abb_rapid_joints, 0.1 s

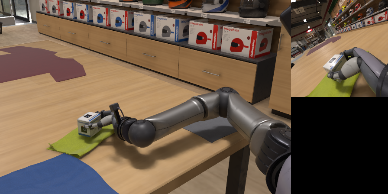R joints 103 78 74 120 11 86 -6, 550 -378 51, 96 -13 -24, -13 -99 1, 58, tips 13 6 105, 17 78 107, 3 75 106, -11 75 102. Torso joints 520. Camera 338 458 473, 6 -92 -38, -100 -6 0
MoveAbsJ [102.6,78.4,74.1,120.0,10.9,86.0,-5.5], vmax, fine, tool0;
g_MoveTo 58.0;
Set_thumb [13.1,5.8,104.7];
Set_index [17.4,77.6,107.1];
Set_middle [3.3,75.4,105.5];
Set_ring [-10.5,74.5,102.2];
Set_torso [520.1];

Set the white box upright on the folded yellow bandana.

MoveAbsJ [101.8,78.4,73.4,120.1,10.0,86.0,-4.3], vmax, fine, tool0;
g_MoveTo 43.6;
Set_thumb [13.0,20.8,103.8];
Set_index [17.5,73.3,107.6];
Set_middle [3.9,63.8,104.2];
Set_ring [-10.4,72.3,102.2];
